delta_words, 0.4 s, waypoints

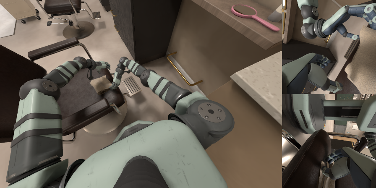R -215 626 367, -68 70 -20, 15 -14 -98, 19, tips 13 28 102, 17 58 104, 3 61 104, -10 60 102. L -283 582 480, -14 95 26, -86 1 -51, 66, tips 13 0 104, 17 -78 106, 3 -78 105, -11 -79 102. Camera 633, 0 90 43, 100 0 0

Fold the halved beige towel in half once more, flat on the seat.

R down 2 away 3 tipaway 0 close 17t500509498i501491499m500492499r500494500 L right 0 open 1t500500500i500500500m500500500r500500500
